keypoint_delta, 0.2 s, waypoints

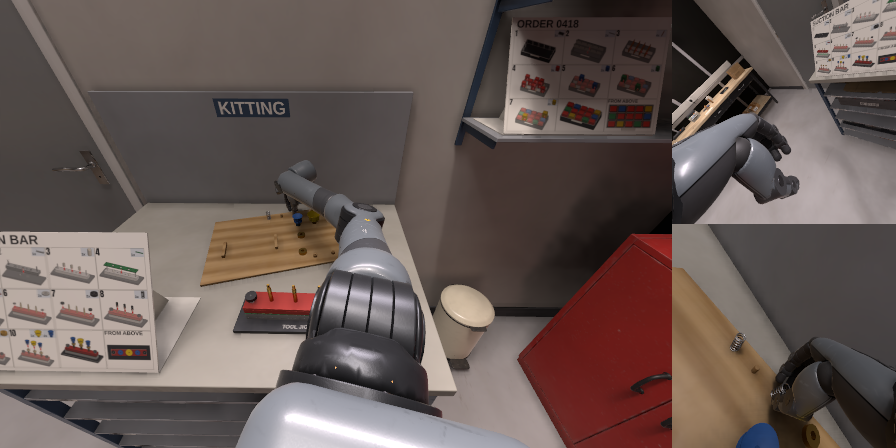R -171 528 811, 0 100 0, -48 0 88, 16, tips 17 31 124, 25 63 125, 6 64 124, -13 41 66. L -456 287 -292, 0 100 0, 87 0 -49, 32, tips 17 -22 124, 26 -71 124, 6 -71 124, -13 -40 67. Base. Head -77 36. Camera 1416, 0 59 80, 100 0 0

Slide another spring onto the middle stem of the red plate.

R500500500497500507504500493t500504500i499494500m500496500r500500499 L500500500496500502504500497t500500500i500500500m500500500r500500499 B500500500
